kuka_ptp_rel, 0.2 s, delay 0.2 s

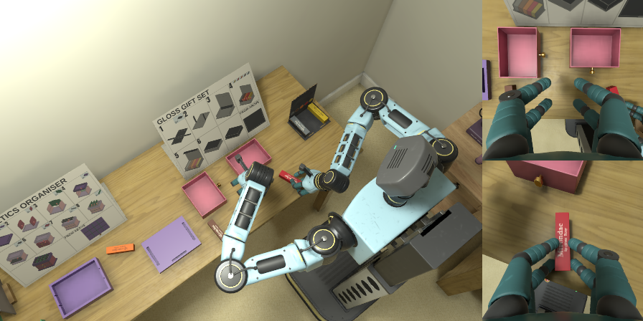R joints 81 8 -110 124 -144 85 15, 338 68 32, 54 20 -82, 35 -94 1, 12, tips 19 -12 131, 19 16 131, -19 19 132, -19 -19 132. L joints 83 78 -76 136 -103 85 -32, 417 258 161, 34 0 -94, 0 -100 1, 32, tips 19 24 131, 19 -25 131, -19 -25 131, -19 25 131. Torso joints 630. Base. Camera -11 563 1515, 34 -23 -91, -59 -81 -2

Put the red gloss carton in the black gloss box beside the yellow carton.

R: GRIP(0.0)
R: SET_thumb({thumb_x 0.0, thumb_y 1.4, thumb_z 0.0})
R: SET_index({index_x 0.0, index_y -2.9, index_z 0.0})
L: GRIP(32.6)
